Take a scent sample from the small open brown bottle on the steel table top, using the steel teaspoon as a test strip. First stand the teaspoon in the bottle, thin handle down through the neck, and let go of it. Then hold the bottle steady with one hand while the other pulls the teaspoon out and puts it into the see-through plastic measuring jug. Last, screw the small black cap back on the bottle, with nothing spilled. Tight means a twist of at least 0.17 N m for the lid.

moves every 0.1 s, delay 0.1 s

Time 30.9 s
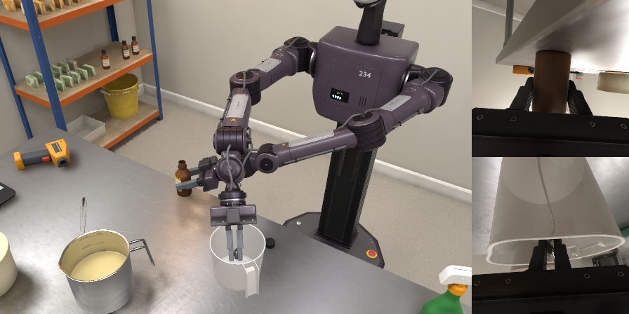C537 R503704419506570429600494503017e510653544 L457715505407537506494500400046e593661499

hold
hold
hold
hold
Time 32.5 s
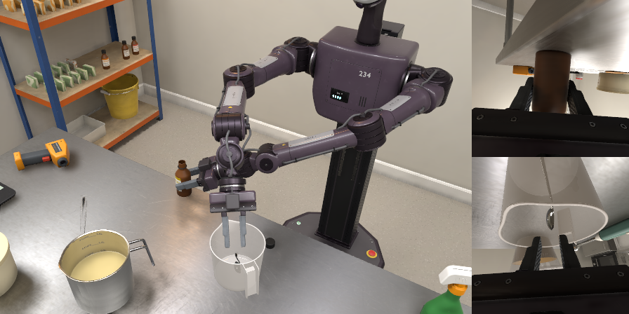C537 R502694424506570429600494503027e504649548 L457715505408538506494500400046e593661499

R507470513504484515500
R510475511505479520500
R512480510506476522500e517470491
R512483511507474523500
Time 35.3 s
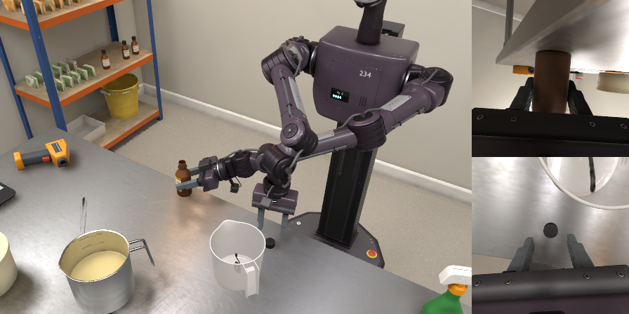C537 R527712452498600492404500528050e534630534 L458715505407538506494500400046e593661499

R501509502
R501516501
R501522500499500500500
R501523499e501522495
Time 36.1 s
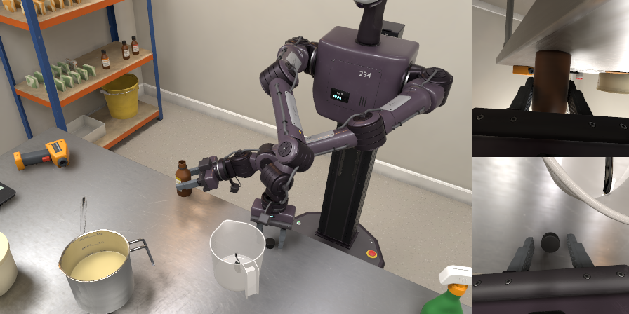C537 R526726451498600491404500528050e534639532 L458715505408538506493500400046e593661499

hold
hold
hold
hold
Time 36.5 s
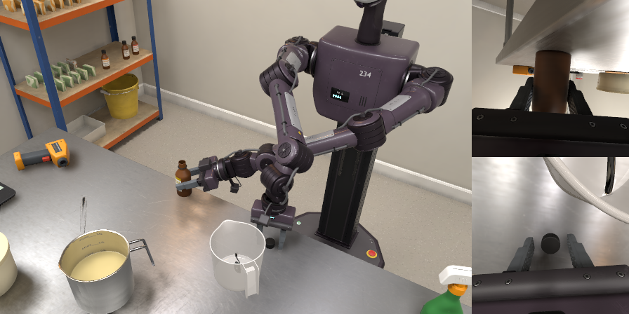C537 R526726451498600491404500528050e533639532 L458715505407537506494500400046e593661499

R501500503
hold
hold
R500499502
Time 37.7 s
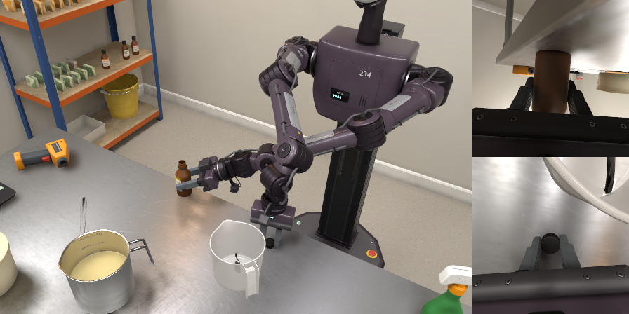C537 R526726451498600491404500528027e533639532 L458715505408538506494500400046e593661499

R501493502
R499486503500499500500
R495476508500497500500
R488468514500494500500
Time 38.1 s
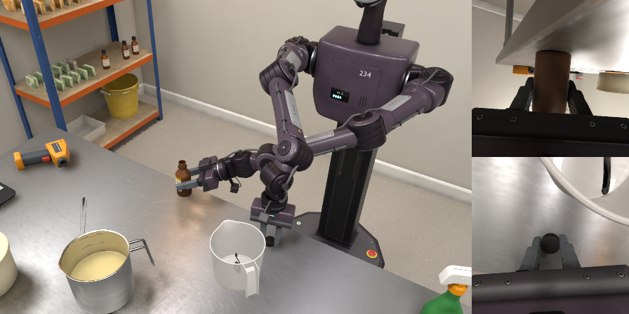C537 R526723451498600491404500527027e533637533 L458715505407537506494500400046e593661499

R479465521501489500500
R472466526501486500500
R468469529501484500500
R466471531501482500500e476483524
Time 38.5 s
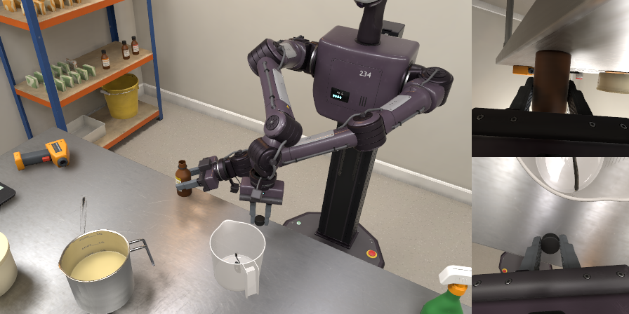C537 R515707460499600491400500509027e520621544 L458715505408538506494500400046e593661499

R466472532501482500500
R466473533501482500500
R464475534501481500500
R463478534501481500500e485491522
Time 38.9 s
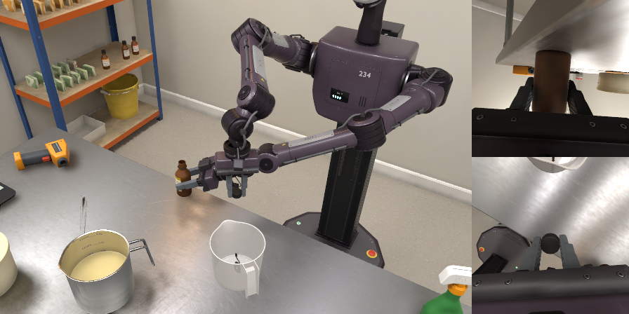C537 R501696473501600492401500484027e512615554 L457715505408538506493500400046e593661499

R463481534500481500500
R462484534500480500500
R462486535500480500500
R463488535500480500500e492498514
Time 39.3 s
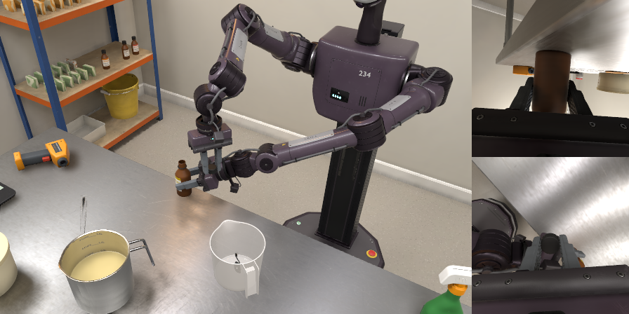C537 R483688487504600492411500455027e505609566 L457715505408538506494500400046e593661499

R464491533500480500500e493502510
R466493531500482500500e494504505
R475495523500487501500e495506501
R485498514500492501500e496507497
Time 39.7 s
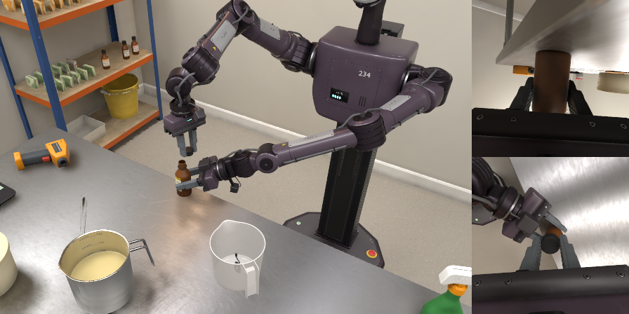C537 R464683503507600493429500429027e500609574 L457715505408538506493500400046e593661499

R494499507500496500500
hold
hold
hold
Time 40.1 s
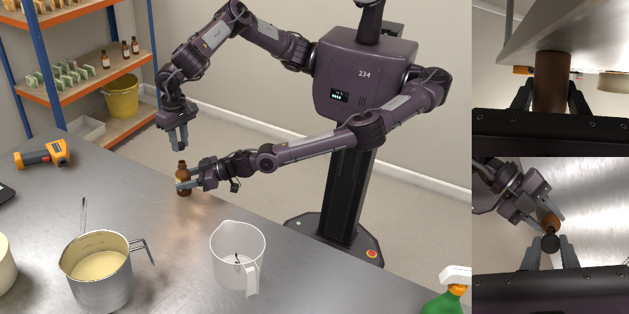C537 R461683506507600494433500425027e500610574 L457715505408538506493500400046e593661499

hold
R503500500
R503500499
hold
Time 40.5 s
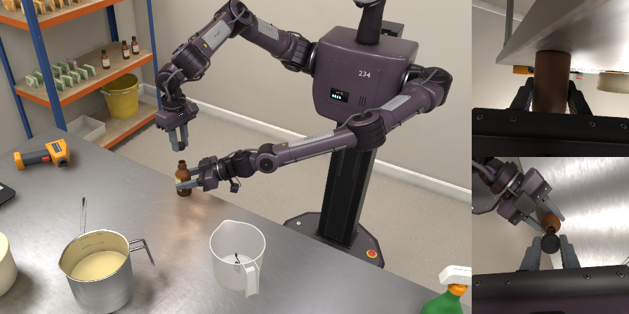C537 R461683505507600494433500425027e500610574 L457715505407537506493500400046e593661499

hold
R502499501
hold
R502501501
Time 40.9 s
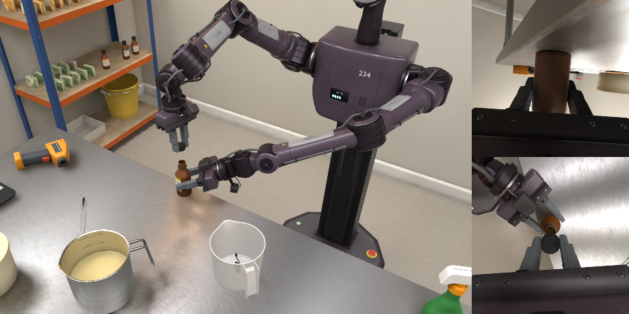C537 R461683505507600494433500425027e500610574 L457715505408537506493500400046e593661499

R502504501
R502510501
R502516500
R502519500
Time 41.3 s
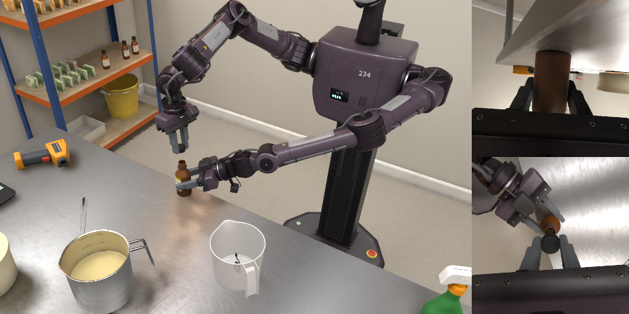C537 R461686505507600494433500425027e499611574 L457715505408538506493500400046e593661499

R502517500
R502513501
R503508500
R502503500
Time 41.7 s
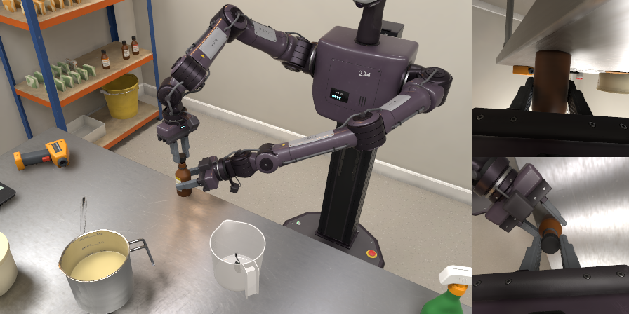C537 R461694505507600494433500425027e497614575 L457715505408538506493500400046e593661499

R502500501
hold
hold
R502500501
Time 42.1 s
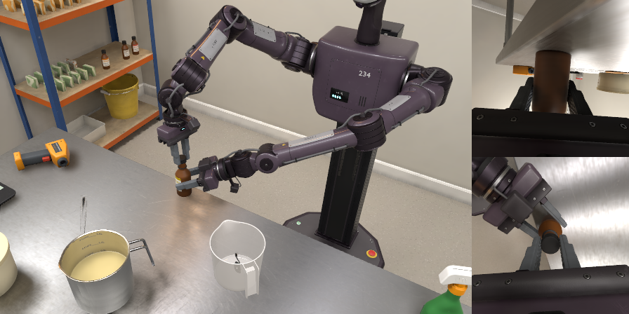C537 R462695505507600494433500425027e496614575 L457715505408538506493500400046e593661499

R502501501
R502502501
R502503501
R502504501
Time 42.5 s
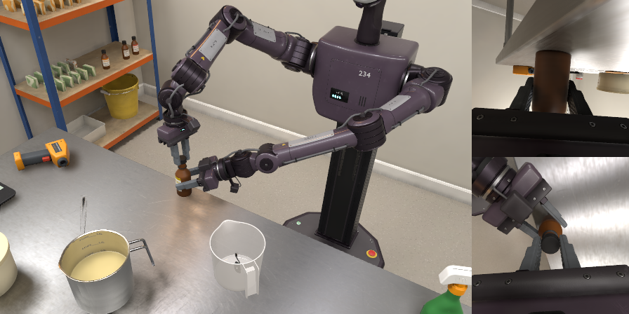C537 R462695505507600494433500425027e496615575 L457715505408538506493500400046e593661499

R502505501
R502504500
R502504500
R502503500
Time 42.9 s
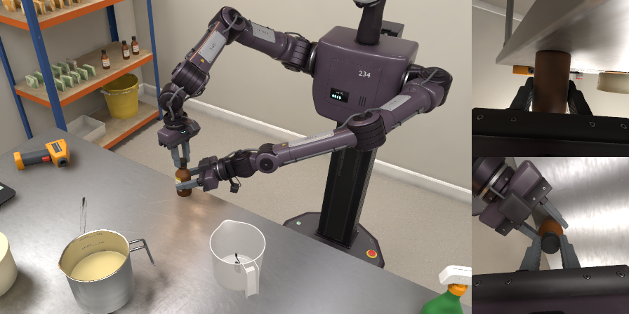C537 R462698505507600494433500426027e495616575 L457715505408538506494500400046e593661499

R502499501
hold
R502499500
hold
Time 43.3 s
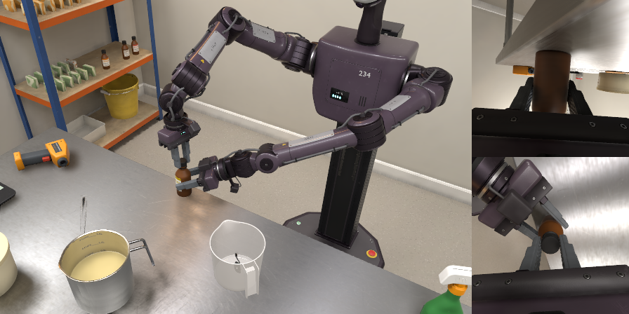C537 R462698505507600494433500426027e495616576 L458715505408538506494500400046e593661499

hold
hold
R502499500500518500500
R502499500500536500500
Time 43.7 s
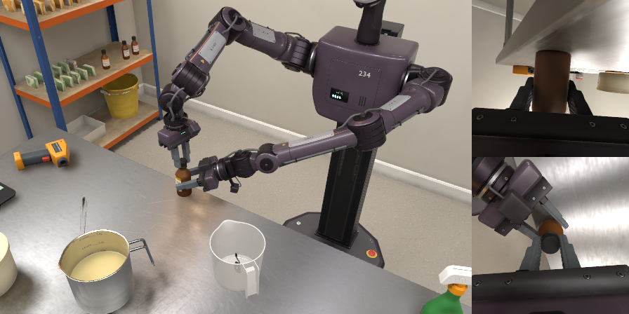C537 R462698505507600494433500426027e495616575 L458715505408538506494500400046e593661499

R502500501499542500500
R502500501499543500500
R502500501500543500500
R501500500500542500500
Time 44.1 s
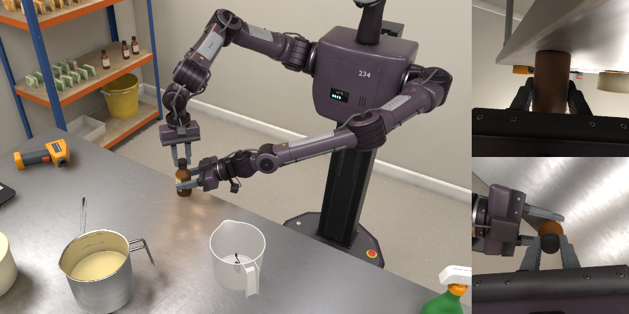C537 R462698505502600491403500477027e492619579 L458715505407537506494500400046e593661498

R502499500500542500500 L502499500
R502499500500543500500
R502499500500543500500e501504493
R502499500499543500500e504498491
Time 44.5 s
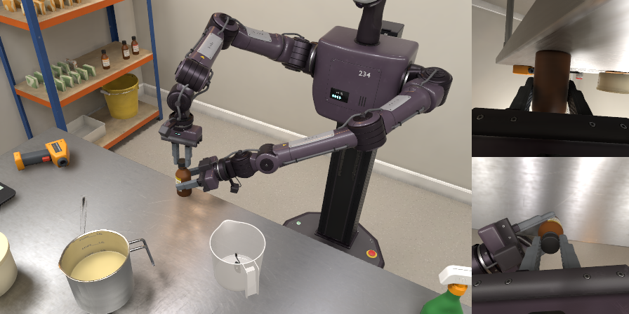C537 R462698505495600492413500549027e491622580 L458715505407537506493501400046e594661498

R502499500499543500500
R502499501500542500500e506497488
R502499501500543500500 L501499501
R502499501500543500500e507498485
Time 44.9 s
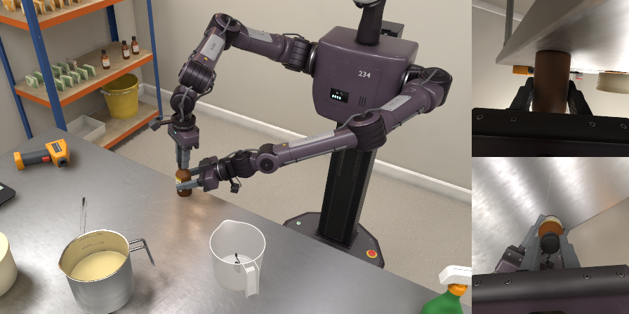C537 R462698505492600496453500588027e492621578 L458715505408538506493500400046e594661498

R502499501500542500500
R503499501500543500500e508499483
R503499500500543500500e510498483
R503499500500542500500e510500483
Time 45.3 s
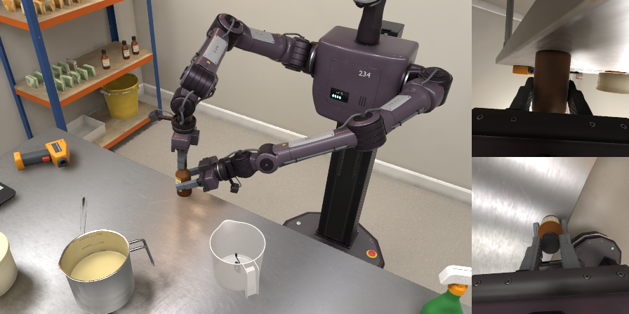C537 R462698505490600502518500598027e494620573 L458715505407537506494500400046e593661498

R503499500500542500500e510501484
R502499500499543500500
R502499501499543500500e507504484
R502499501499543500500e508502485
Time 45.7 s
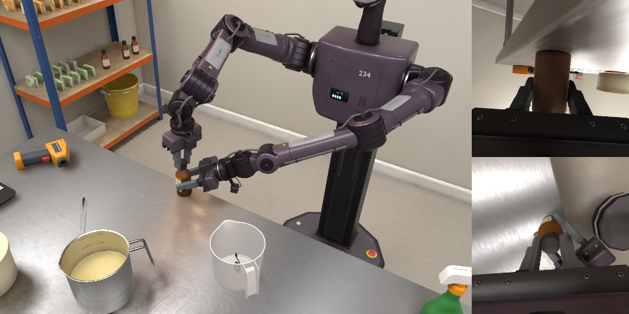C537 R462698505493599507575500566027e497620567 L458715505407537506494501400046e593661498

R503499501499542500500e507502486
R503499501500542500500
R503499501500543500500e505507488
R502499500499543500500e505503491 L502499501
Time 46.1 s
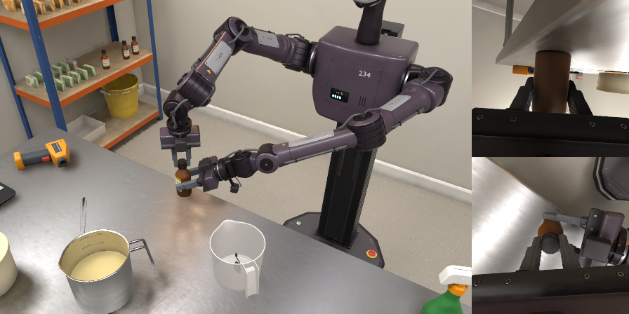C537 R462698505499599510600501507027e500620563 L458715505408538506494500400046e593661499

R502499500499542500500e503504493
R502499500499542500500e501505495
R502499501499543500500e499503499
R502499501499542500500
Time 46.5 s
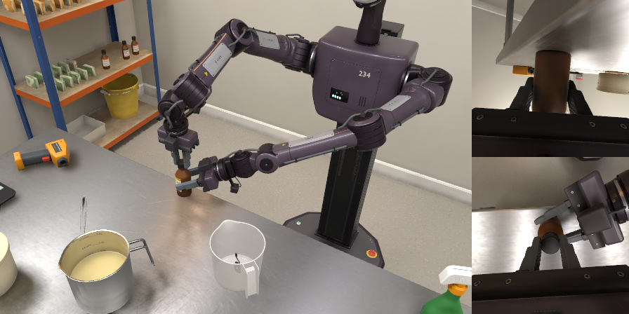C537 R462698505505600509583500445027e501620562 L458715505408538506493500400046e593661498

R502499501500483500500 L502499500
hold
hold
hold
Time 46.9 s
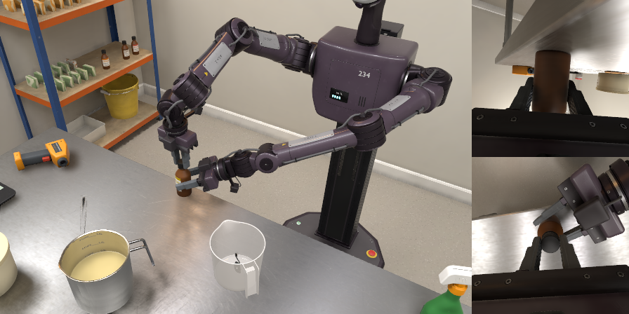C537 R462698504505600508582500443027e501620562 L458715505408538506494500400046e593661498

L502499501500501500500
R502499503500501500500
R503499502500502500500
R503499502500503500500
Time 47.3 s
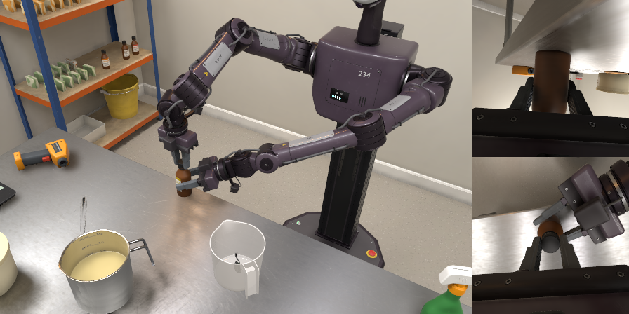C537 R462698504505600508582500442027e501620563 L458715505408538506494500400046e593661498

R503499502501504500500
R502499501500499500500
L502498500
hold
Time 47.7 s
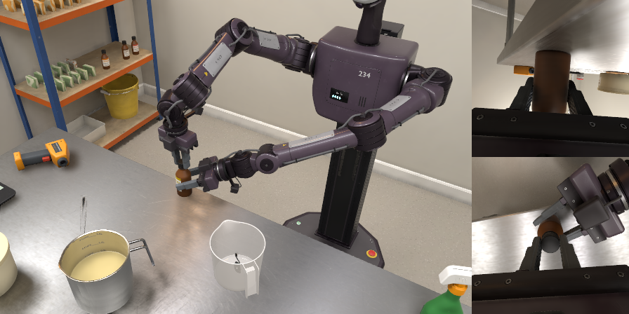C537 R462698504505600508581500441027e501620562 L458715505408538507493500400046e593661498

hold
hold
R503499501500502500500
R503499501500504500500
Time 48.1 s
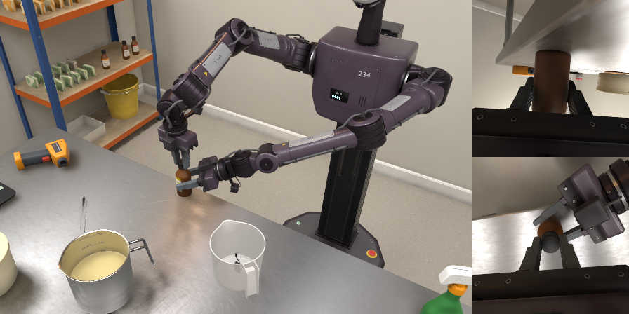C537 R462698504506600508581500442027e501620562 L458715505408538506494500400046e593661498

R502499502500506500500
R502500502500507500500 L502499501
R502500502500507500500
R503499501500506500500
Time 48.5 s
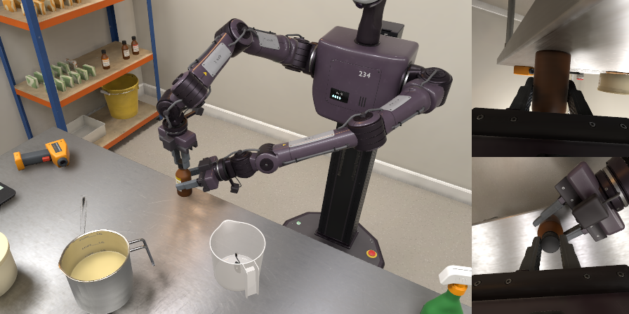C537 R462698504506600508576500435027e500620562 L458715505408538507493501400046e593661498

R503499501500504501500
hold
hold
hold
